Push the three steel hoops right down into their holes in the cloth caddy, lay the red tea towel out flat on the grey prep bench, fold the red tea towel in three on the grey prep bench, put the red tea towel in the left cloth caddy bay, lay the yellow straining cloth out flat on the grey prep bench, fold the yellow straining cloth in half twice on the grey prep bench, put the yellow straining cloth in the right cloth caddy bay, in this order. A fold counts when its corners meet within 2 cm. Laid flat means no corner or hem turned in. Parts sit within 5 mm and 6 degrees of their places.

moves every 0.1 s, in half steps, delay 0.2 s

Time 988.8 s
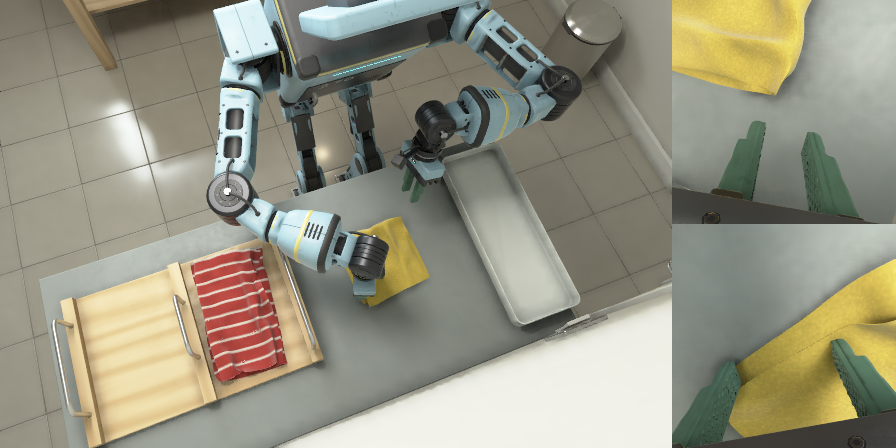C569 R531803325501600502500498600071e460750355 L560784375490592463459530586030e637743422

R497506503
R499500502502500501497
R499492502
R501478503
R500464500
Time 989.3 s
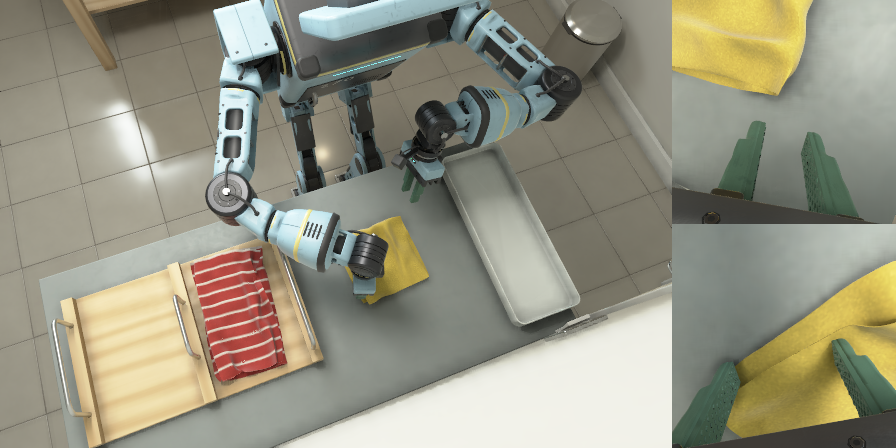C569 R531802326500600503499497600073e459750355 L560784374490592463459530586030e637743422

R499458502e503472499
R497460501
R498474499500500500505
L500502500
R500500500502500501497
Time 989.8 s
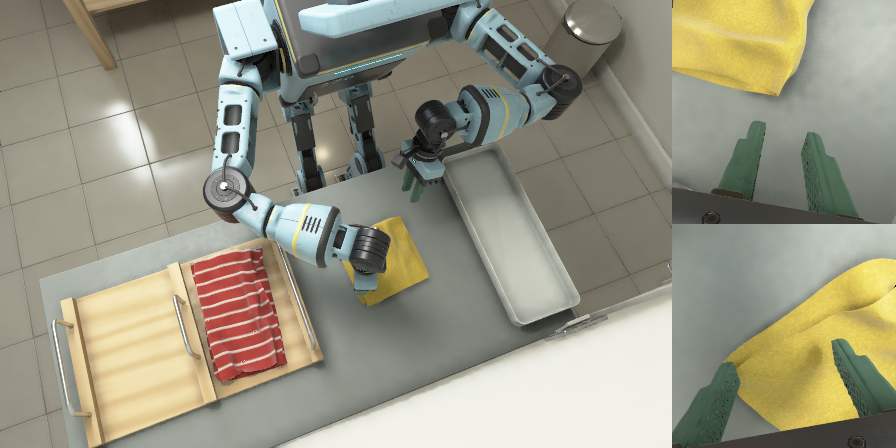C569 R530793326500600503499497600074e459745355 L560784374490592463459530586030e637742422

hold
hold
hold
hold
R497496514494496498497 L498502499498500499500
R492492527489492496491 L498506499496498499505
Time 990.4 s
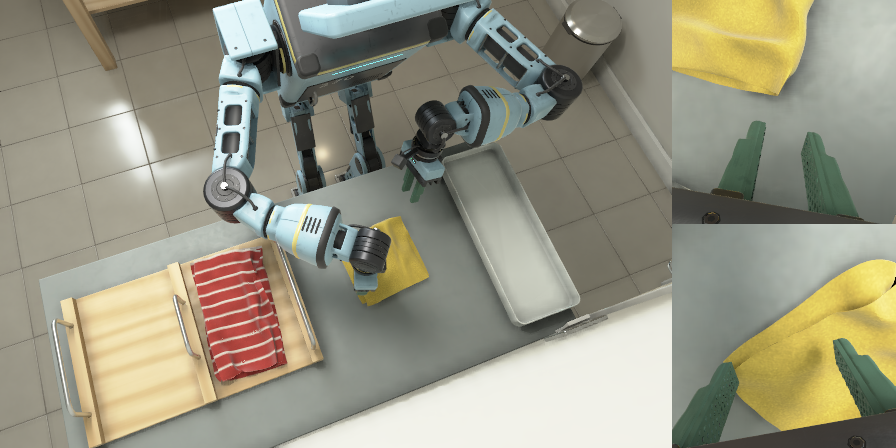C569 R530793326500600504499496600075e460745355 L560784374490592463459530586030e637742422

R490490532483490493500 L496508499497498497500
R488488536479488492493 L493508495498500495500
R487490540478486489500 L493508495496500494500
R485492544478484489494 L493506495495498496500
R486494548480486490500 L493506497495498496500
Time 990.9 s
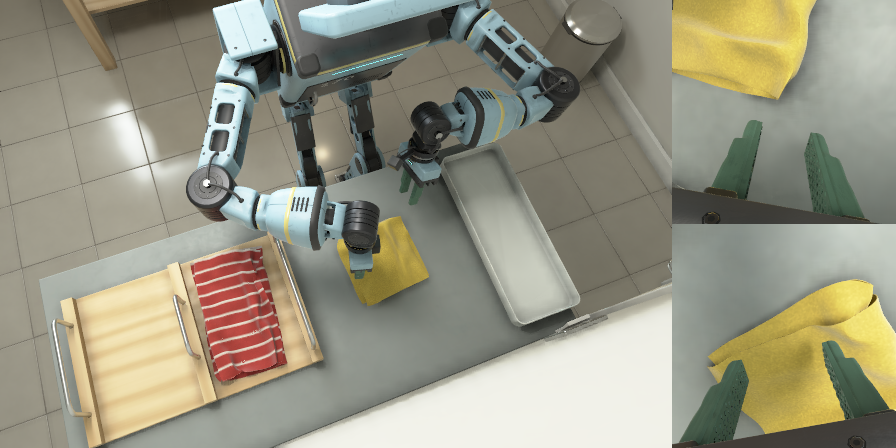C569 R528790334506599490490511599059e451744355 L559786374492592461459533585035e636743421

R485496550482486491493 L493508497496498494500
R487500551484486492500 L493508495496498494500
R488502549484488492493 L493508495495498496500
R488504547482488491500 L495508496495500496500
R486504546483488493497 L495508496496500494500
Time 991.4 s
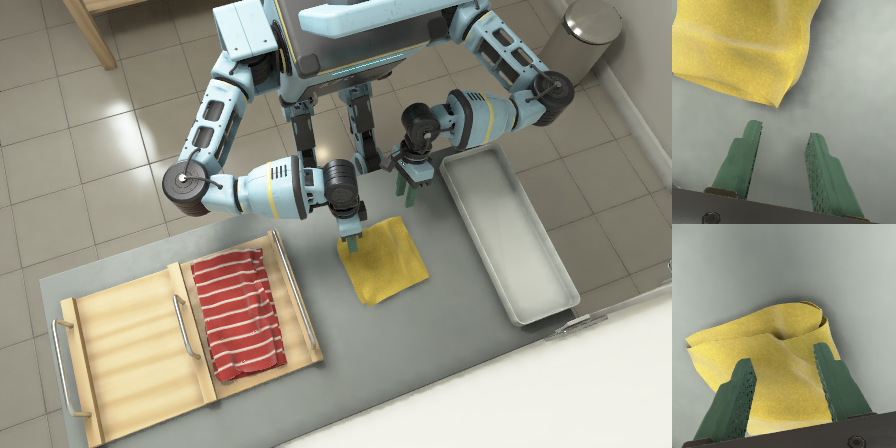C569 R524789347517595473479530593040e439745358 L557788372498590457459539583035e633743418

R486504542487490495500 L495506496
R487502534491492496500 L495504496497498497500
R492500521494496498500e488496504
hold
hold
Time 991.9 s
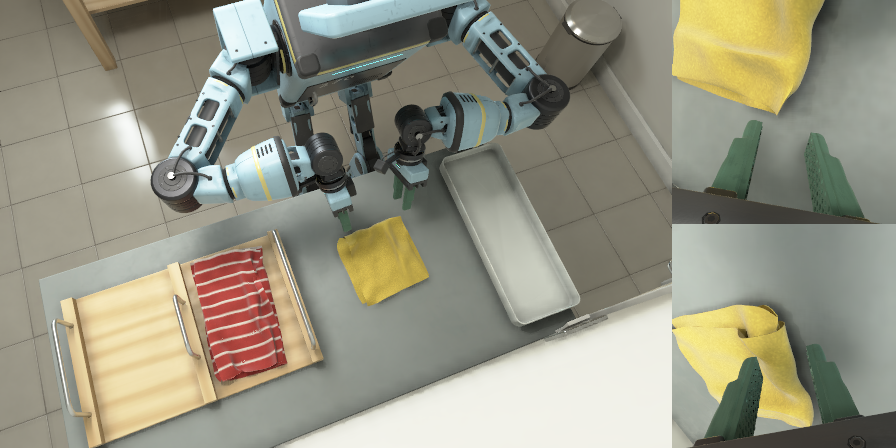C569 R521790358526589463473543586036e432747361 L556789371501589454460543581035e630743416

hold
hold
R501502496504500501500 L501504496499500502503
R503504493507500503503 L504506491500502504494
R504506489511498504500 L503510486500502504494
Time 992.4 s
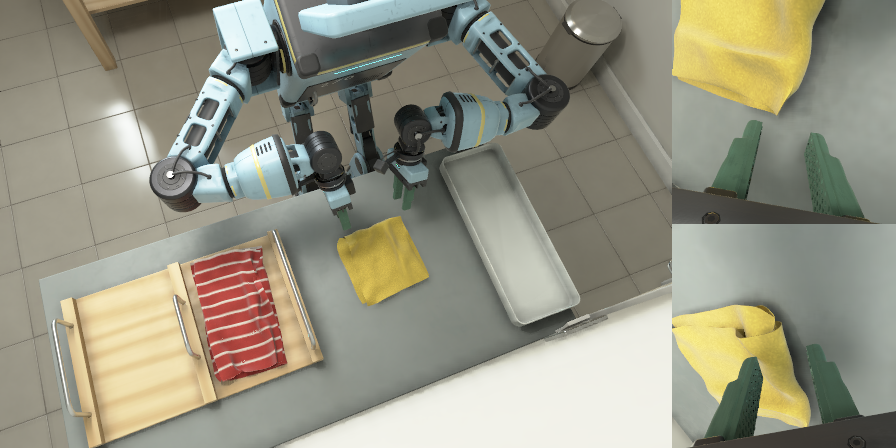C569 R520790359526589463473544586036e432747361 L556789371501589454460543581035e630743416

R504506489515498506494 L504510484500500504494
R504506489514498508500 L504512484500500506494
R507506488514498508500 L504512484
R507506488515498506500 L503516486
R505508487515498506497 L502518488
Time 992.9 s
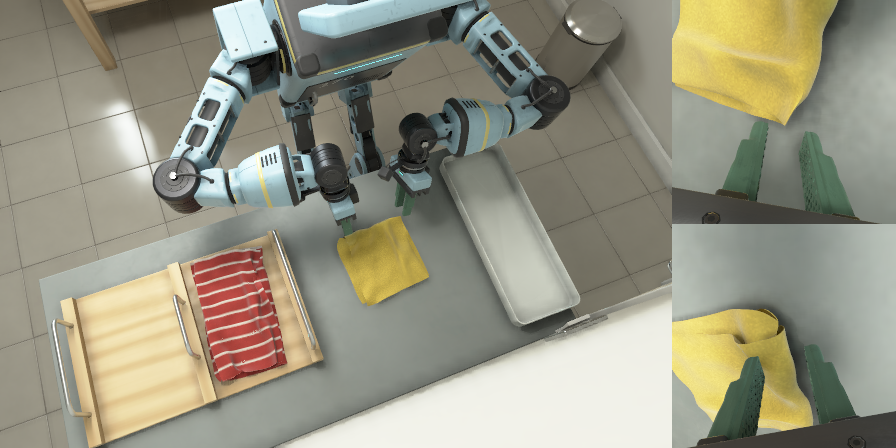C569 R522792356521594474470531590033e433746360 L557792368497589454459541581026e632746418

R504512489517498507500 L502518490
R505514491517498507500 L501516492499500502500
R505520493512498507500 L499516491
R502526494510498508500 L499516491
R500528494509500505500 L499512491
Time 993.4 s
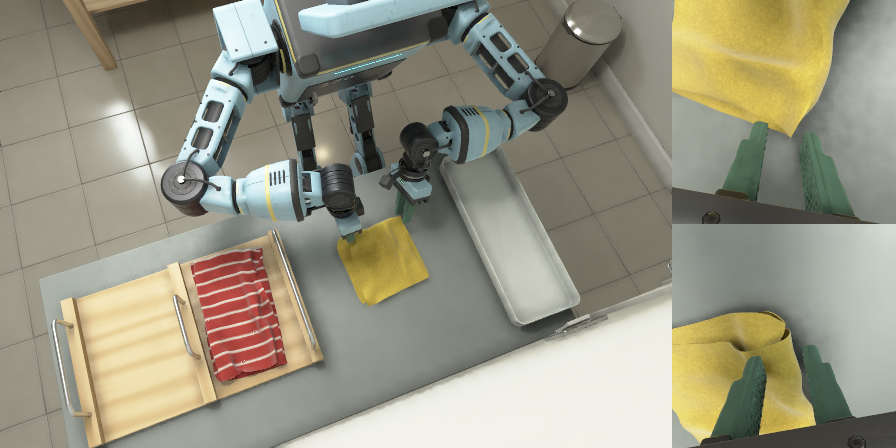C569 R523794353516598488467517593030e437747359 L557796365496588453459541581026e632749418

R501524496507500505500 L501508492
R501514498
L500502500
hold
hold
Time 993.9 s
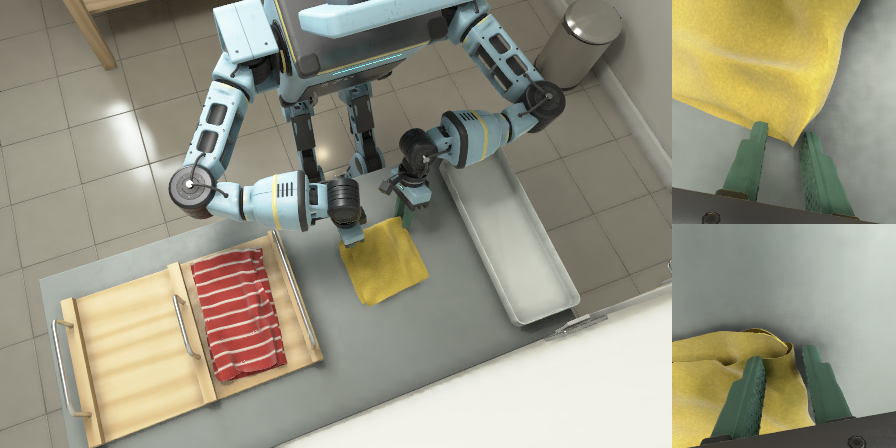C569 R524800352511599495465509593030e441750358 L557799363496588453458541581026e631751418

R499506497 L499500497
R497512497 L497500497
R498514499 L495502496
R499512502
R501508503
R500504500500500500494 L500500500500500500496
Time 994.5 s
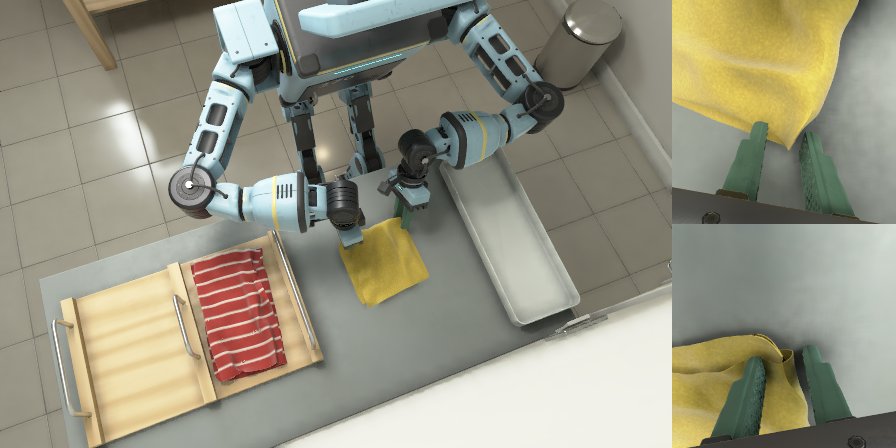C569 R523802351511599495465509593030e440751358 L556800362496588453459541581026e630751417

R501504498 L501500498
R502506494500500500489 L501502498500500500494
R503504493 L501502498500500500496
R503504493500500500494 L501502498500500500494
R503504493 L500502500
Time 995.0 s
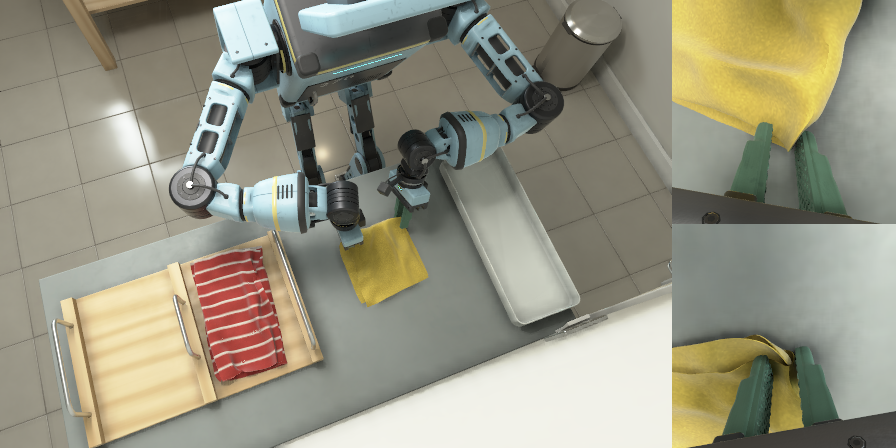C569 R523803351511599495465509593019e440751358 L556800362496588453459541581018e630751417

R502504494500500500495 L499502502500500500496
R502504494 L500502500
R503504493500500500496 L501502498500500500497e499494497
R503504493e503494497 L501502498
R502504494 L500502500
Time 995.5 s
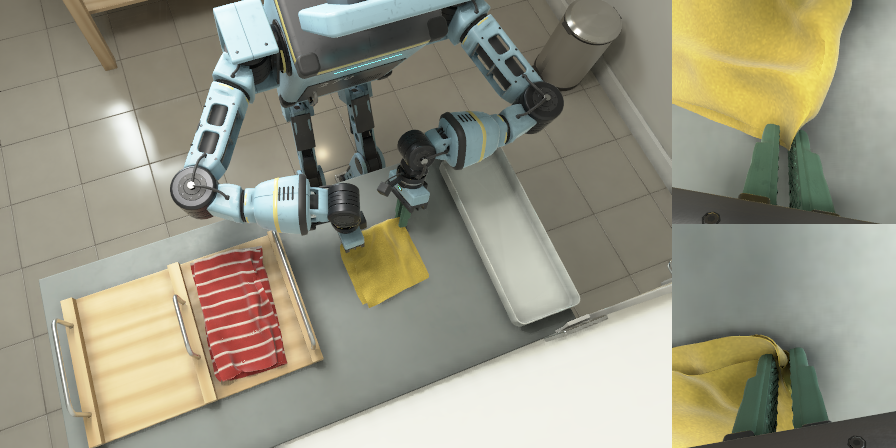C569 R524803349511599494465509593007e441751358 L556800362496588453459541581004e630751417

hold
L501500498
L501500498500500500497
hold
hold
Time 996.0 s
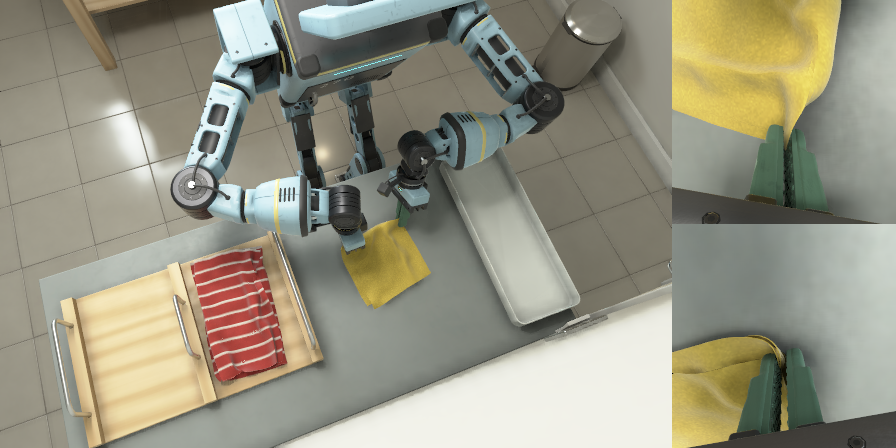C569 R524803349511599494465509593007e441750358 L557800362496588453459541581003e630751417

L502502501
hold
L500500500500500500504
hold
hold
hold
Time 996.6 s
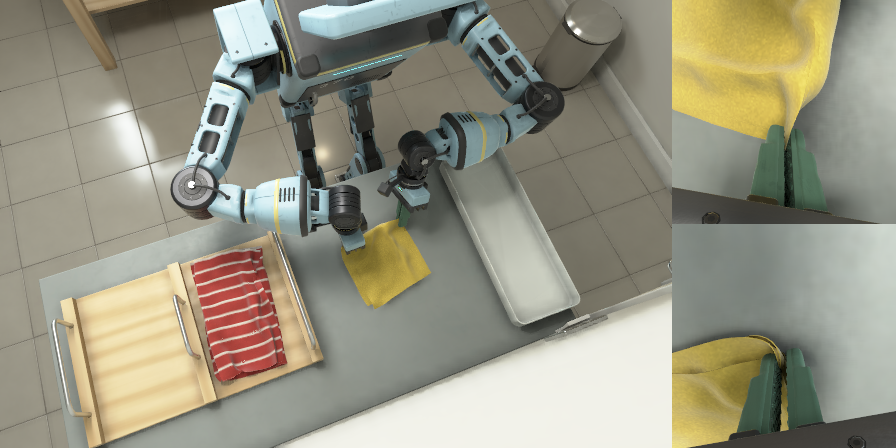C569 R524803349511599494465509593007e441750358 L557801362496588453459541581003e630751417

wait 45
R501500498 L501498496
R502494494498500499500 L502492494
R503490493 L503488493
R504486491496500499500 L505486493502500501500
R504482491494502498500 L505482491
R504478491493502497500 L506480490
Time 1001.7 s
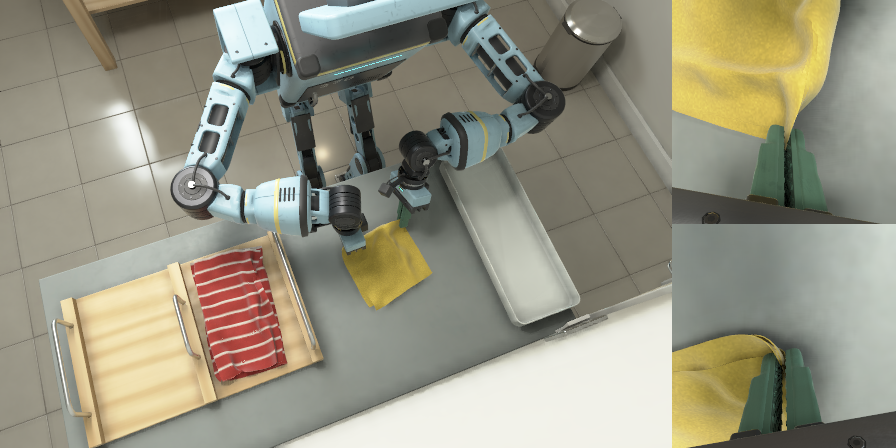C569 R525801348512599494465510593006e441749358 L557799361496588453459541581003e630750417

R504476489493500497500 L507476488
R505472487493500497500 L508470484502500501500
R507466483494500498500 L507464481
R510458480494500498500 L505458481504500501500
R511454478494500498500 L505456481
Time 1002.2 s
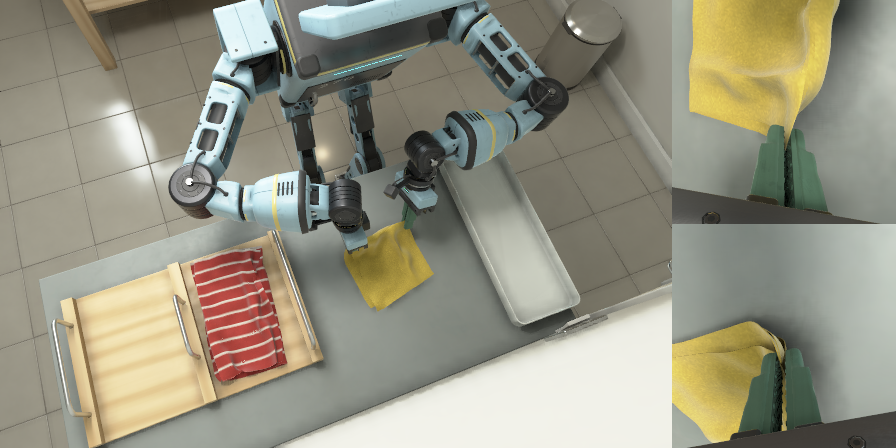C569 R526795345514598487466517593005e441747358 L559793358495589454458540582003e631747417

R511454478494500498500 L504456478504502501500
R509456476494502498500 L505458476e491470495
R508456475494502498500 L508456473504500501500
R507454477494500498500 L509456476504500501500
R508454479496500499500 L509456478
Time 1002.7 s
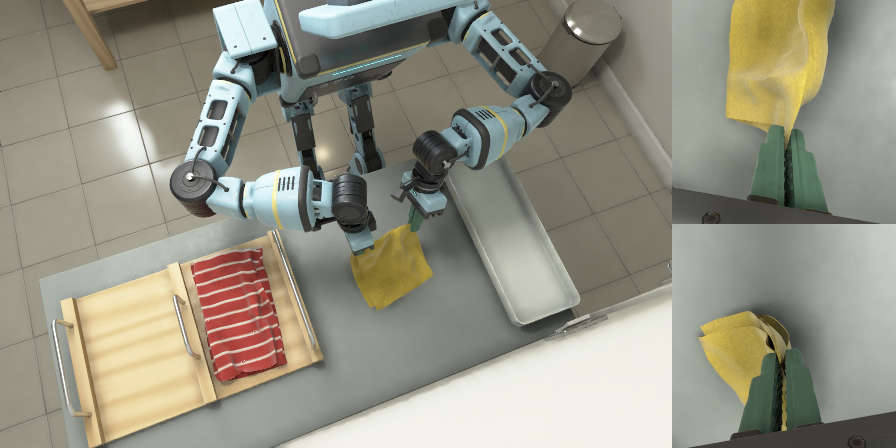C569 R529782338516597482468523592005e444741357 L561780351494590457459536583003e629740415

R508452479496500499500 L510452480502502501500
R505450481494500498500 L510450485504502501500
R503446486 L508444490
R503440493498500499500 L505436493
R501432496 L504434495502500501500
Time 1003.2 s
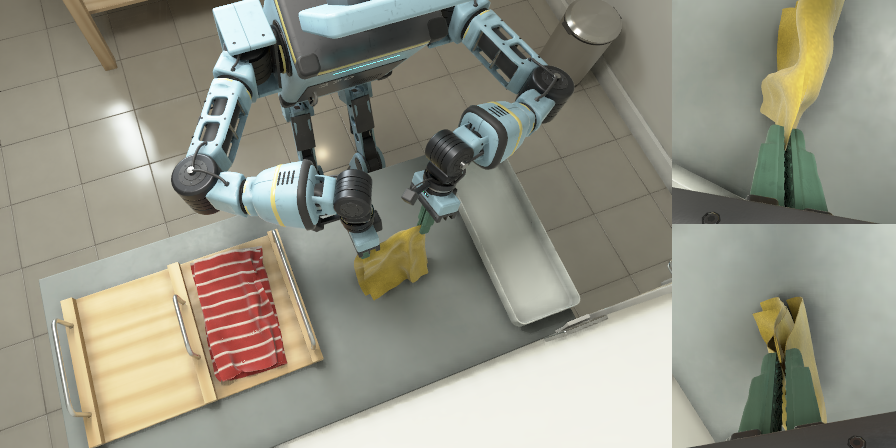C569 R530769332518596477468527591005e446735356 L563767346492592461459533585003e627733414

R499430497498500499500 L501436496
R499428497 L500434496e486458499
R500428500498500499500e511458504 L499434497
R501430503 L501432498502500501500
R500430504 L499430497
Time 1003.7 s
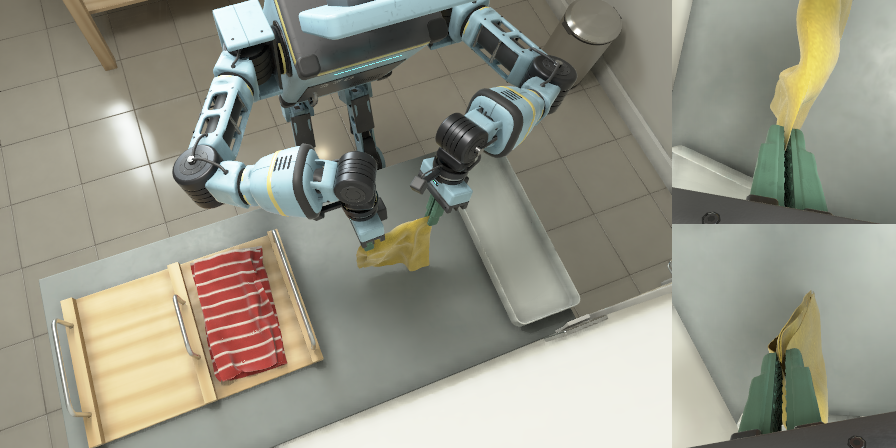C569 R531750331518595476468528590005e449727357 L564749345492592462459532585003e624724414

R499438504497500501500e512460509 L499436497
R497434501e505448515 L501436498
R498442499 L502442501502500501500
R501450496 L502450501
R501464496498500499500e507472509 L501462498
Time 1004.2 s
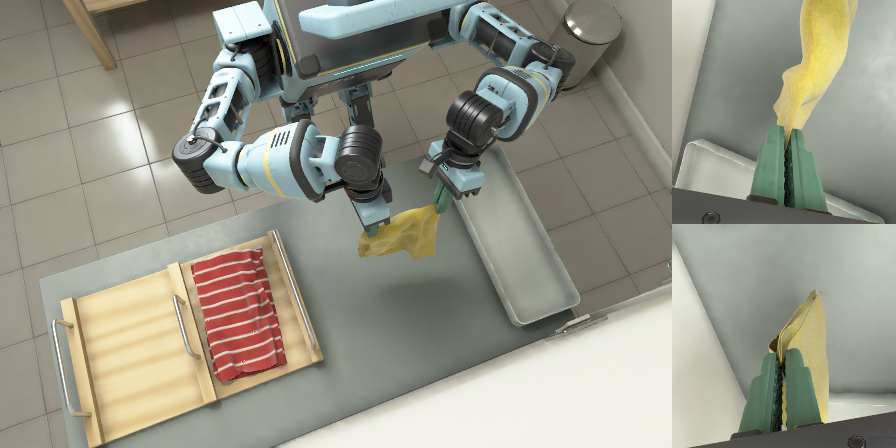C569 R530733332518595475468530590005e452715359 L564732344491592463459531586003e619714414

R501472498 L500472496
R498482499 L499484497
hold
hold
hold
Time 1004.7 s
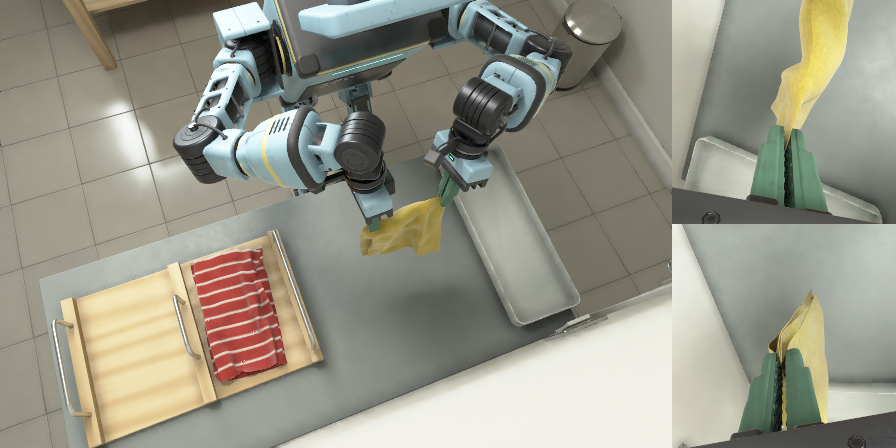C569 R530724332519595474468531590005e454708361 L564723344491593463459530586003e615709414

L500500500
hold
hold
hold
hold
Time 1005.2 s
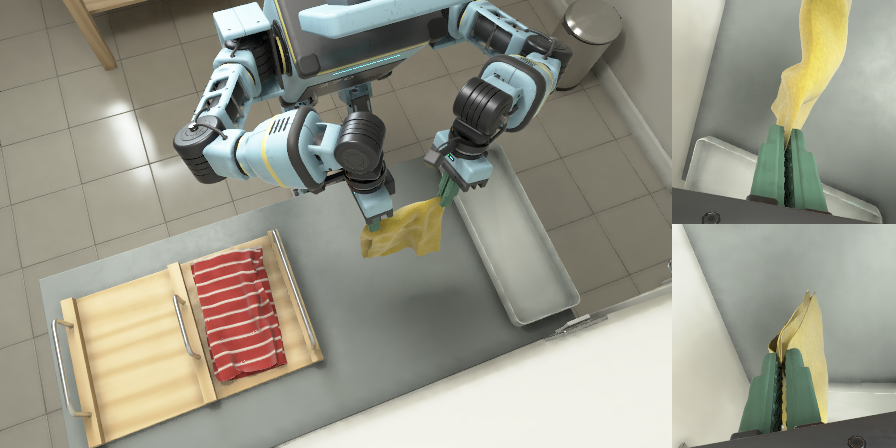C569 R530724332519595474468531590005e454708361 L564723344491593463459530586003e615709414

hold
hold
hold
hold
hold
hold
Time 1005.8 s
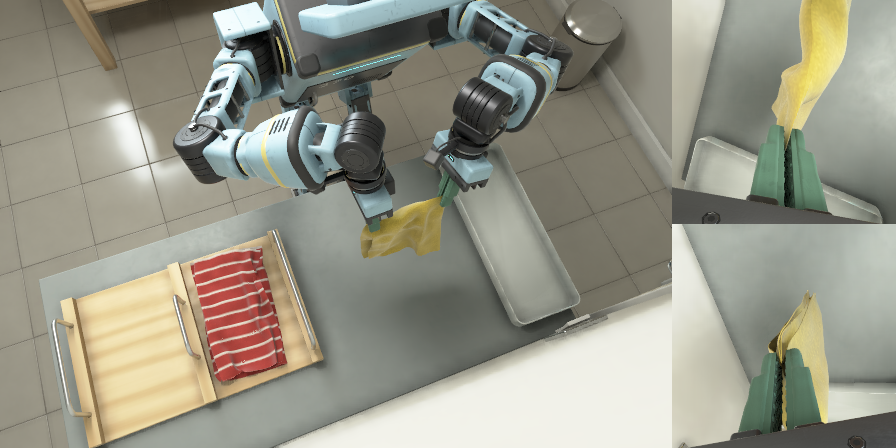C569 R530724332519595474468531590005e454708361 L564723344491593463459530586003e615709414

hold
hold
hold
hold
B500498500
B500496500
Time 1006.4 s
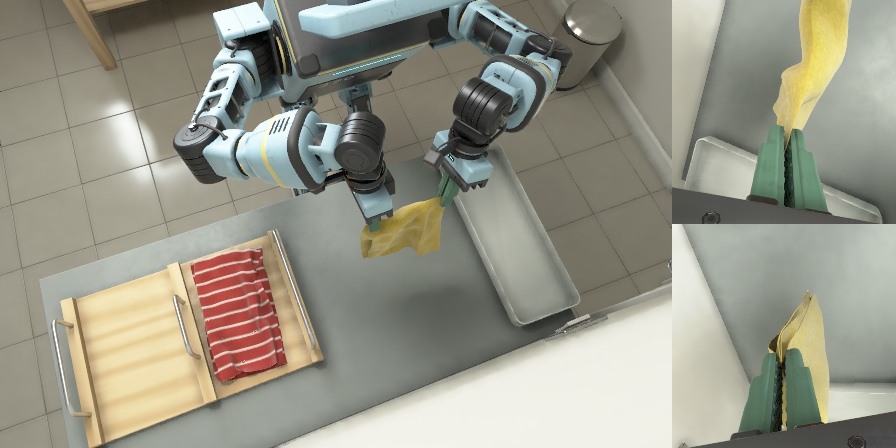C569 R530724332519595474468531590005e454708361 L564723344491593463459530586003e615709414

B499493500
B499491500
B499489500
B499487500
R500500500 B499485500
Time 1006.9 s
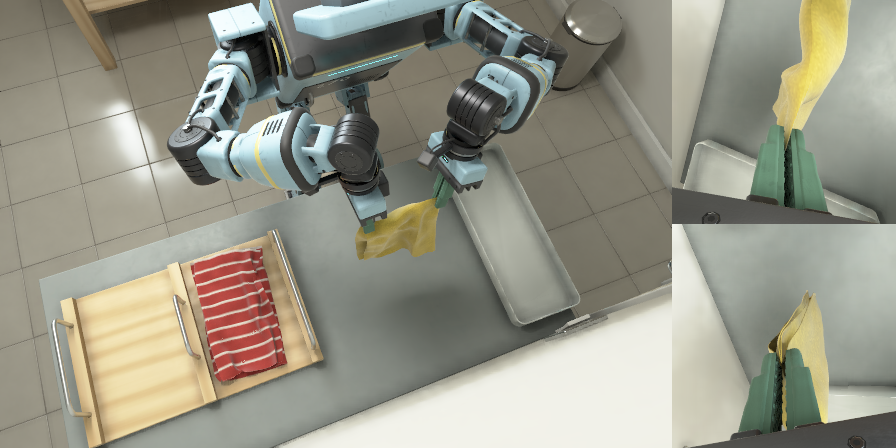C569 R527724331519595474468531590005e451708361 L561723343491593463459530586003e612709413

B499483500
B499481500
B499478500
B498476500
B498475501
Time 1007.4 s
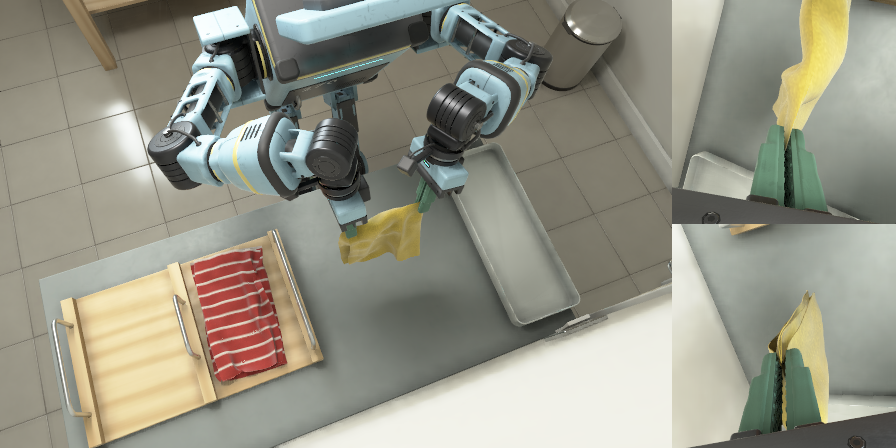C569 R520724328519595474468531590005e443708358 L553723341491593463459530586003e604709411

B498473501
B498471500
B498470500
B498468500
B498467500
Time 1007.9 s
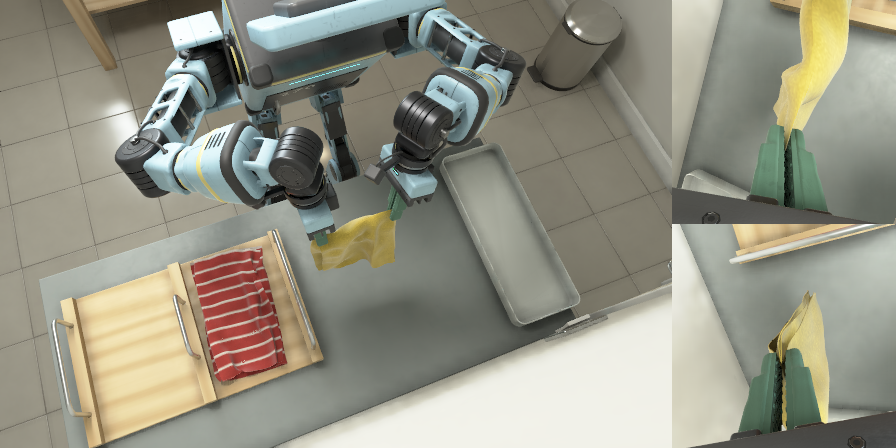C569 R506724324519595474468531590005e430708354 L540723337491593463459530586003e590709407

B497466500
B497465500
B497463501
B498462501
B498461500
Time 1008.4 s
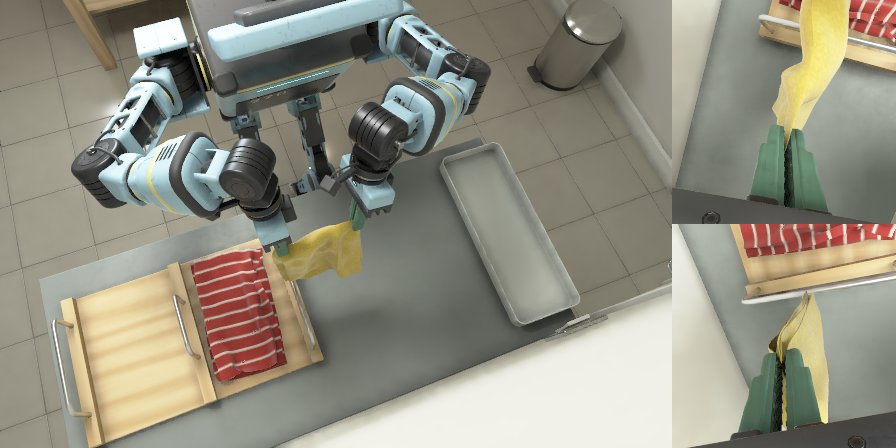C569 R489724319519595474468531590005e412708348 L522723331491593463459530586003e573709401

B497462500
B497461500
L501498503500502500500 B497461500
B497460500
B497460501
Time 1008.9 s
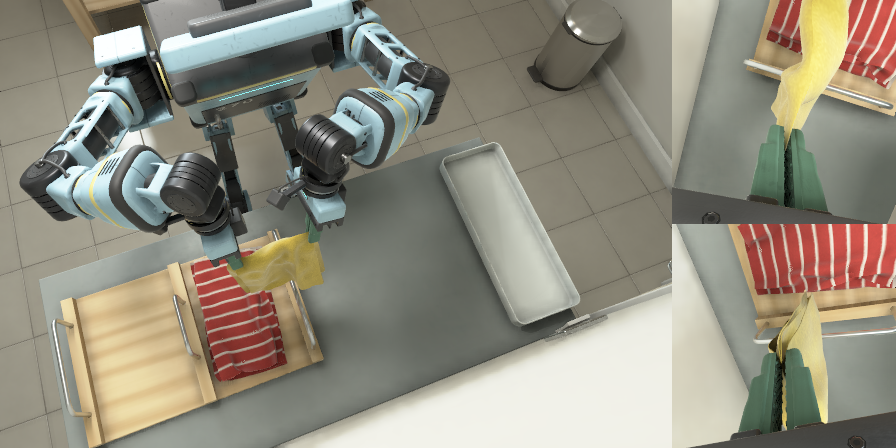C569 R467724312519595474468531590005e392708342 L500723324491593463459530586003e553709395

B497459501
B497460500
B497460500
B497461500
B498462500
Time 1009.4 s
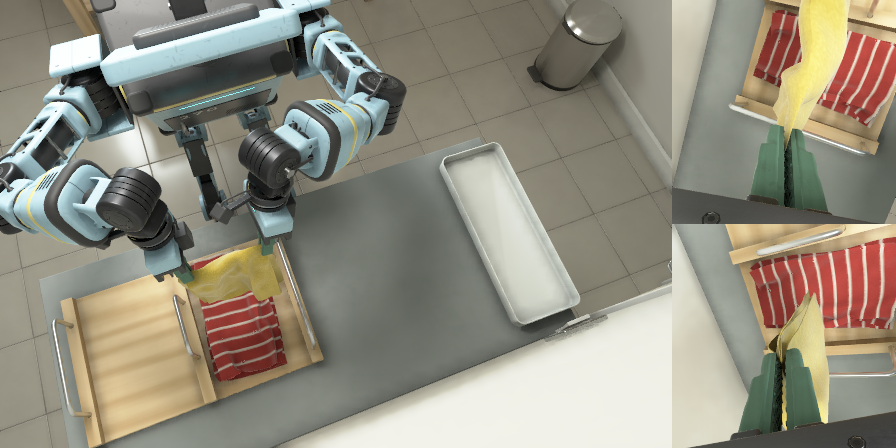C569 R445724305519595474468531589005e371708335 L479722318491593463459530586003e532709389

B498462500
B497463501
B497464501
B498465500
B498466500
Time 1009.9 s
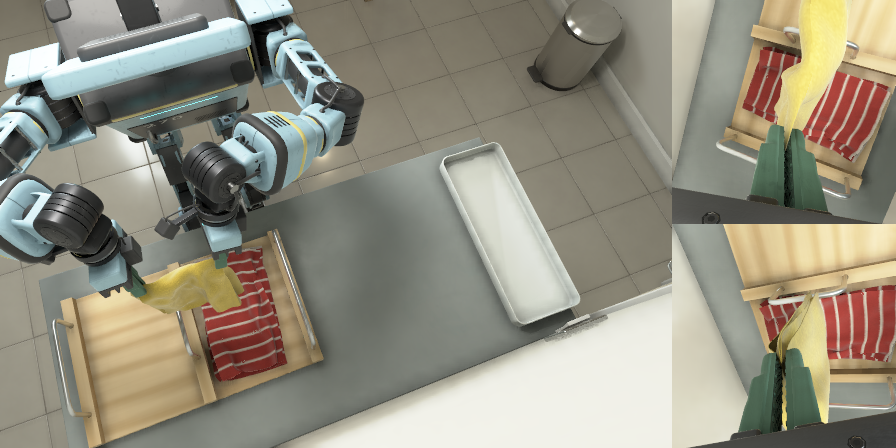C569 R426724299519595474468531589005e351708329 L459723311491593464459530586003e512709383

B497467500
B497469500
B498470500
B498472500
B498474500
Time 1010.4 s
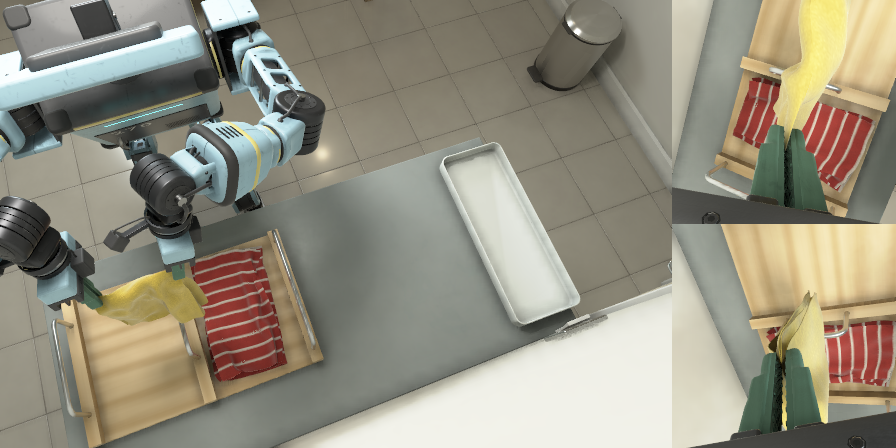C569 R408724294519595474468531589005e334708323 L442722306491593463459530586003e494709377

B499475500
B499477501
B498479501
B498481500
B499483500
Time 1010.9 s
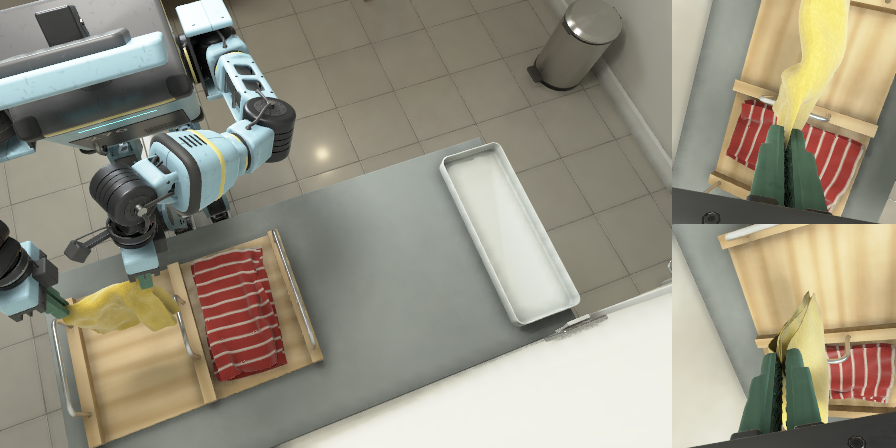C569 R395724289519595474468531589005e320708319 L429723302491593463459530586003e480709373

B499486500
B499488500
B499490500
B500492500
B500495500
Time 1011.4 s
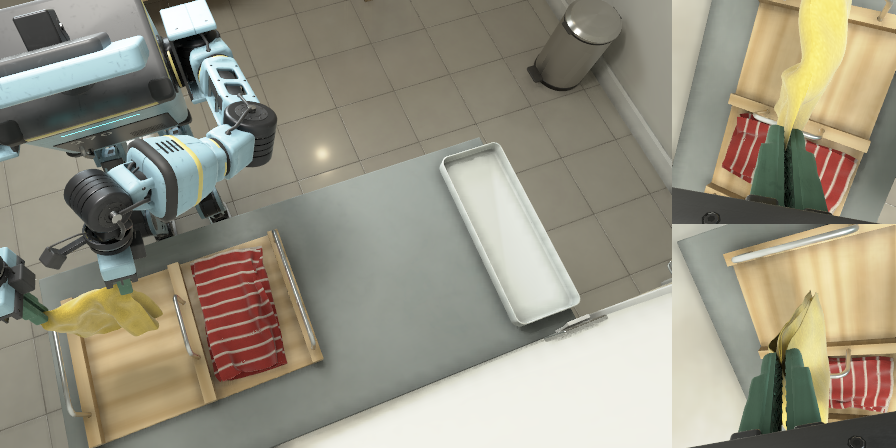C569 R388724287519595474468531589005e312708316 L421723300491593463459530586003e472709370

B500497500
hold
hold
hold
hold
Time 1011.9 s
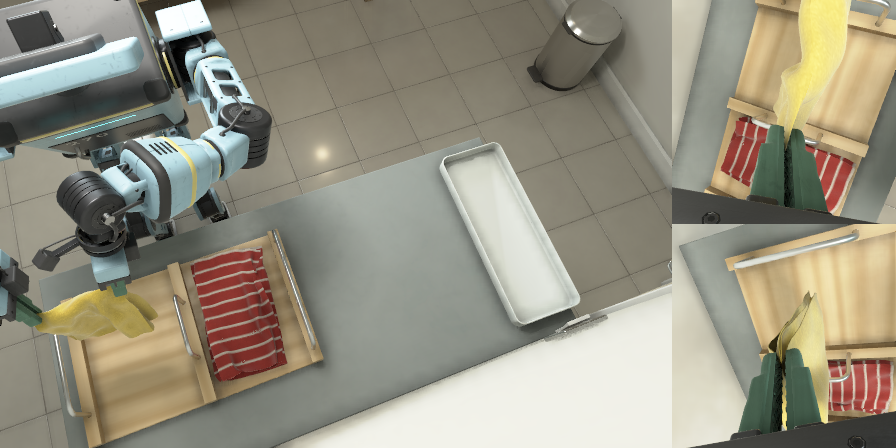C569 R386724286519595474468531589005e309708315 L419723299491593463459530586003e469709369

hold
R502508494 L503508493
R505518487498500499500 L506518485497500501500
R508526480497500501500 L508528480
R511530477497500501500 L511530477496500500500
R514536471496500500500 L513536473495498502500
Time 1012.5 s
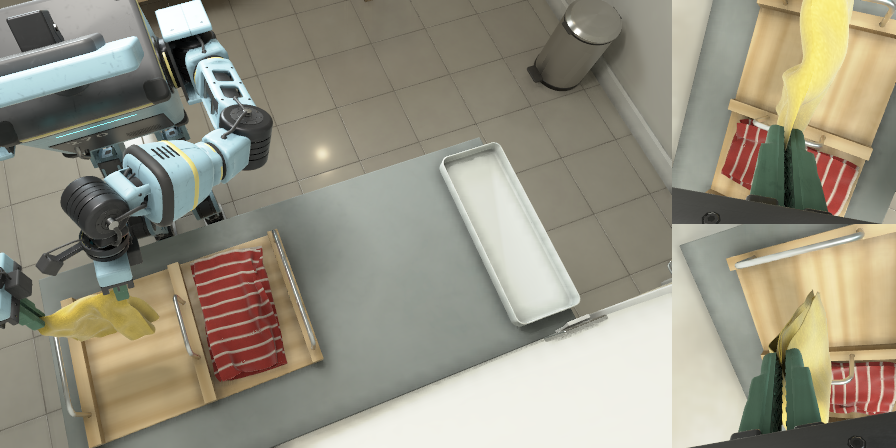C569 R387726285519594473468532589005e309709315 L420725297491592463459531586003e470710369

R516540465495500502500 L513540468494498504500
R517544462495502502500 L514544465495498502500
R519546462494502500500 L515544463493498502500
R517546464494500500500 L514546465493500502500
R513548467493500502500 L514544469493500502500
